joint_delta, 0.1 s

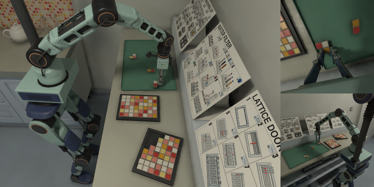R joints -1 52 25 82 -26 51 34, 584 168 45, 0 0 -100, 0 100 0, 24. Torso joints 402. Base. Camera 515 -697 835, -4 69 -73, 100 7 1

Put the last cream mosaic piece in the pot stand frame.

R519476504516508507489494 B500500500
